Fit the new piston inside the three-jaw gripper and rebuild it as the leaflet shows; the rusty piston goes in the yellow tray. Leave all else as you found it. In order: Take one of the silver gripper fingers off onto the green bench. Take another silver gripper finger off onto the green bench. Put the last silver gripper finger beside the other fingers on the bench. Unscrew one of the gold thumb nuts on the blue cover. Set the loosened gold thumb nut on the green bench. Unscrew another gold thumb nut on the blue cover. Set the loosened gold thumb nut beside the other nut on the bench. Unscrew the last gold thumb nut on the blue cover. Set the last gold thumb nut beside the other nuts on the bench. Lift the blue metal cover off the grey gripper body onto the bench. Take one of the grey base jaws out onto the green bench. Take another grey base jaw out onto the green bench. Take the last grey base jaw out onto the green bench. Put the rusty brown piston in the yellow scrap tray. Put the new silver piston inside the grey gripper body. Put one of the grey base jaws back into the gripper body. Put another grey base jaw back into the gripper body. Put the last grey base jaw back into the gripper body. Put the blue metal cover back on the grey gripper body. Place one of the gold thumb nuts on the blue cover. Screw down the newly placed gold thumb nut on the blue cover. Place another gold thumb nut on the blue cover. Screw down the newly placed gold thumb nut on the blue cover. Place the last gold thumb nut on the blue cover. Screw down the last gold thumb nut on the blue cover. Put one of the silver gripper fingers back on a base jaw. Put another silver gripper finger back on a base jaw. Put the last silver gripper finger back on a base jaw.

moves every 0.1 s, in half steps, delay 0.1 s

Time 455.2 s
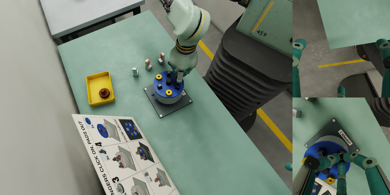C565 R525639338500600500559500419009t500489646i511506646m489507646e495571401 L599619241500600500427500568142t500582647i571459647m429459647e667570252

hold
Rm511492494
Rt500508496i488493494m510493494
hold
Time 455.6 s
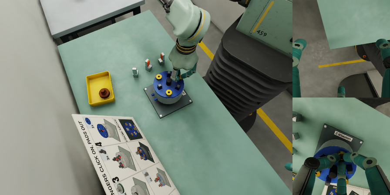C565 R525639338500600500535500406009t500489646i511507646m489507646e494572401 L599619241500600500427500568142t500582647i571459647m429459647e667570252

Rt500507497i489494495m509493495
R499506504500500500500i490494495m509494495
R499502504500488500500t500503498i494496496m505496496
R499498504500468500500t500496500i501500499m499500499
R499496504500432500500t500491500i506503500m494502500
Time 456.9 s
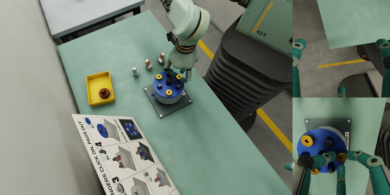C565 R525639338500600500600500503025t500480646i518510647m482510647e496568401 L599619241500600500427500568142t500582647i571459647m429459647e668570252

R501498503500352500500
R501498503500354500500
R501498503500354500500
R501498503500352500500
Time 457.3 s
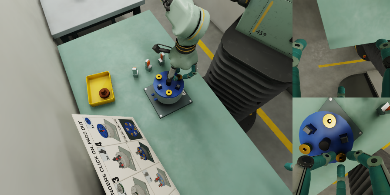C565 R525639338500600500568500574025t500480646i518510647m482510647e496566401 L599619242500600500427500568142t500582647i571459647m429459647e668570252

R499498502500352500500
R501498503500352500500
R501498503500352500500e505490498
R502498501500352500500
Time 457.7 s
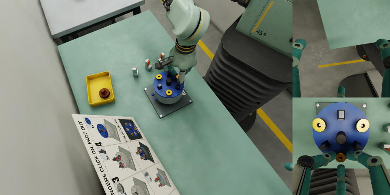C565 R525639338500600500495500600025t500480646i518510647m482510647e497565401 L599619242500600500427500568142t500582647i571459647m429459647e668570252

R502498501498352499500
R502496501498352499500
R501498503500352500500
R500498504500352500500e503490497
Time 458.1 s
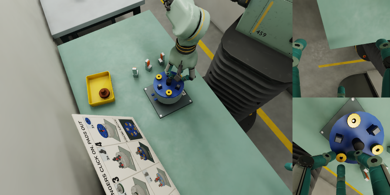C565 R525639338500600500425500566025t500480646i518510647m482510647e497564401 L599619241500600500427500568142t500582647i571459647m429459647e668570252

R501498503500352500500
R501496503500354500500
R501498503500354500500
R499498502500354500500
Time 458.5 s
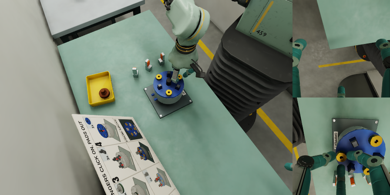C565 R525639338500600500400500492025t500480646i518510647m482510647e498562401 L599619242500600500427500568142t500582647i571459647m429459647e667570252

R499498502500352500500t500503500i496498500m504498500
R499498502500352500500t500504500i495497500m505498500
R501498503500356500500t500504500e503494497
R501504503500382500500t500504501i495497500m505498500
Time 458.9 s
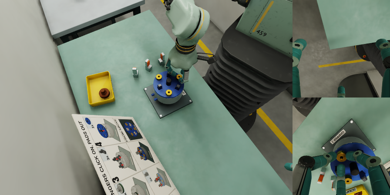C565 R525639338500600500435500424020t500482646i516509647m485509647e498562401 L599619242500600500427500568142t500582647i571459647m429459647e668570252

R502508501500420500500t500504501m503498500
R502508501500494500500t500502499i496498498m504498498
R501506503500566500500t500506497i491494496m509495496
R500506504500618500500t500510495i487492493m514493493
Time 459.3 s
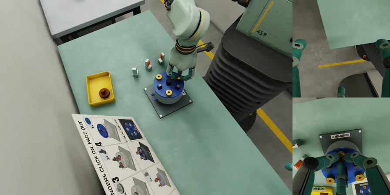C565 R525639337500600500480500402012t500486647i511508647m488506647e499561400 L599619242500600500427500568142t500582647i571459647m429459647e668570252

R500506506500644500500m514492493e497510497
R500506506501654498500i486493493
R500506504501658498500
R502506505501658498500t500508496
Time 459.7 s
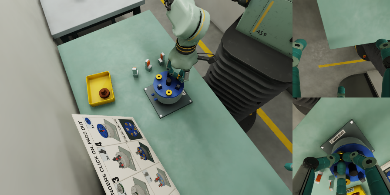C565 R525639337500600499417499444009t500488646i511505646m489507647e498562401 L599619241500600500427500568142t500582647i571459647m429459647e667570252

R502506505501658498500
R502506505501658498500e495510496
R502506505501658498500
R503506503500658500500
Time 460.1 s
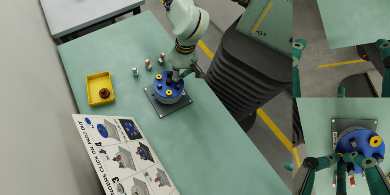C565 R524639338500600499401500513009t500488646i511505647m489507647e497564401 L599619242500600500427500568142t500582647i571459647m429459647e667570252

R503506503500658500500
R503506503500658500500
R501506503501658498500
R502506501501658498500e495512496
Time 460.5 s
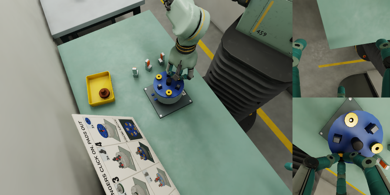C565 R525639338499600499443500582009t500488646i511505647m489507647e497564401 L599619242500600500427500568142t500582647i571459647m429459647e667570252

R502506501501658498500
R502506501500656500500
R500506500500656500500
R499506502498658499500
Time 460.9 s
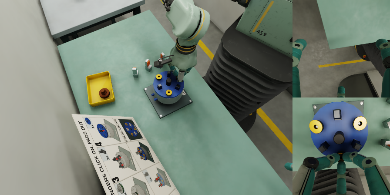C565 R525639338500600500523500597009t500488646i511505647m489507647e497566401 L599619242500600500427500568142t500582647i571459647m429459647e667570252

R499506502498658499500
R499506502498658499500
R497506501500658500500e493518495
R497506501500658500500
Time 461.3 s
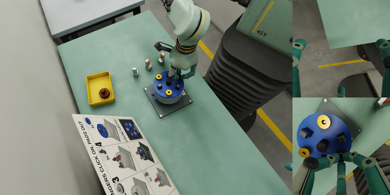C565 R525639338500600500587500549009t500488646i511505646m489507647e495568401 L599619242500600500427500568142t500582647i571459647m429459647e667570252

R497506501500658500500
R497506503500658500500e494516498
R497506503500658500500
R499506504500658500500
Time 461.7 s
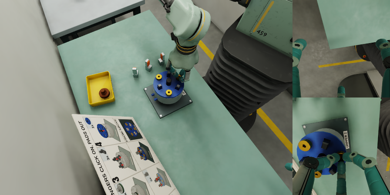C565 R525639338500600500595500468009t500488646i511505647m489507647e495570400 L599619241500600500427500568142t500582647i571459647m429459647e667570252

R499506504500650500500
R498506506500612500500
R498506506500568500500
hold
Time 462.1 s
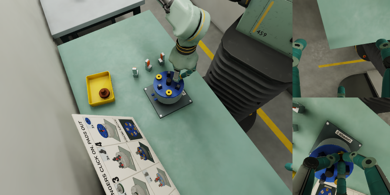C565 R525639337500600500545500411009t500488646i511505647m489507647e494573400 L599619241500600500427500568142t500582647i571459647m429459647e667570252

hold
hold
hold
R500502506502488501500i487494493
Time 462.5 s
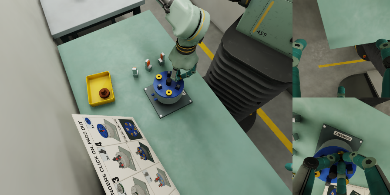C565 R525639337500600499533499406009t500488646i511505647m489507647e494573401 L599619241500600500427500568142t500582647i571459647m429459647e667570252

R500496506502468501500t500504498i491496495m508495495
R498496506502430501500t500497499i500501498m500499498
R498496506500396500500t500492501i506504500m494503500e506482500
R499496504500372500500i507504500m493504500
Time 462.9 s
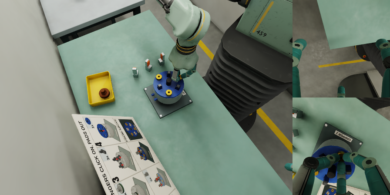C565 R525639337500600500547500412009t500488645i511507647m489507647e494573401 L599619241500600500427500568142t500582647i571459647m429459647e667570252

R500496504500360500500i507503501
R503498503500354500500i503502500
R502498501500352500500
R502498501500352500500
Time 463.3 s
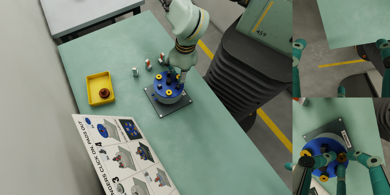C565 R525639338500600500593500463025t500480647i518510647m482510647e495570401 L599619242500600500427500568142t500582647i571459647m429459647e667570252

R501498503499352502500
R501498503499352502500
R501498503499352502500e505486498
R501498503500352500500m501500500
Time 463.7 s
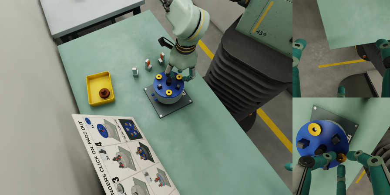C565 R525639338500600500591500541025t500480647i518511646m482510647e495568401 L599619241500600500427500568142t500582647i571459647m429459647e668570252

R501498503500352500500
R501496503500352500500
R499496502500352500500
R499498502500352500500
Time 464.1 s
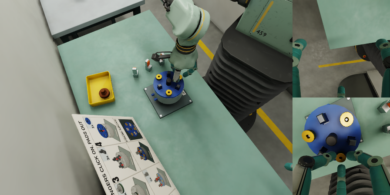C565 R525639338500600500534500594025t500480647i518511646m483511647e496566401 L599619242500600500427500568142t500582647i571459647m429459647e668570252

R501498503500352500500e506488496
R502498501500352500500
R502498501500352500500
R501498503500352500500
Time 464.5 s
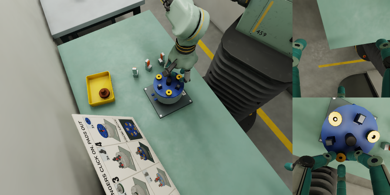C565 R525639338500600500448500585025t500480647i518511646m483511647e497564401 L599619242500600500427500568142t500582647i571459647m429459647e668570252

R501498503500352500500
R501498503500352500500
R501498503500352500500
R501498503500352500500e505490498
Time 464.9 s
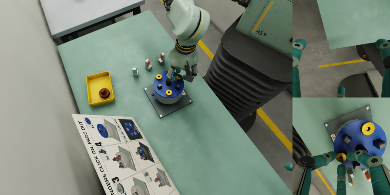C565 R525639338500600500405500532025t500480647i518511646m483511647e497564401 L599619242500600500427500568142t500582647i571459647m429459647e668570252

R501498503500352500500
R501498503500352500500
R501496503500352500500t500505500i497498500m503497500
R499498502500352500500m504497500
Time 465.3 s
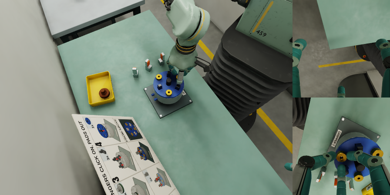C565 R525639338500600500416500446025t500480647i518511646m483510647e498562401 L599619242500600500427500568142t500582647i571459647m429459647e668570252

R499498502500358500500t500506500i497498501m504497500
R499504502500382500500t500504500i496498500m505497500
R502508501500422500500i496498500m503498500
R502508501500494500500t500503499i497498499m503498499
